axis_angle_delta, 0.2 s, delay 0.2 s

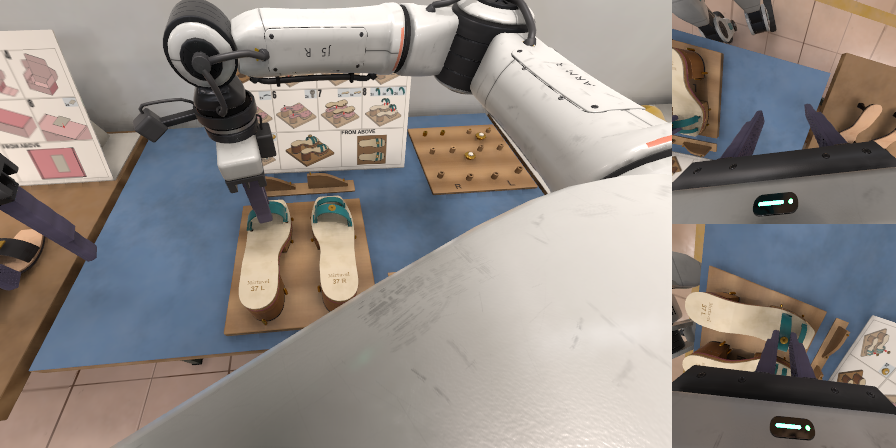R 446 -77 96, 0 0 -100, 97 -25 0, 19. L 456 202 158, 0 0 -100, 7 100 0, 76. Head -31 55. Camera 132 -38 462, 49 -30 -82, -52 -85 0

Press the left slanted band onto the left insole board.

right position: 0.0 -0.1 -0.6; gripper: 0.0
left position: 0.0 0.0 0.0
head: 0.1 0.0
